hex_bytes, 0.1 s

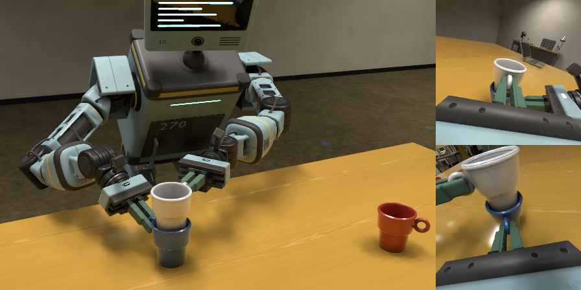R -133 556 1010, 67 47 -58, -66 0 -76, 9. L -63 475 1022, -41 7 -91, -91 -2 41, 9. Camera 621, 1 34 94, 100 -2 0

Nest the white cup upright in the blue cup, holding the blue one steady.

800800800800800800FF57AF7FE808800800800FEE
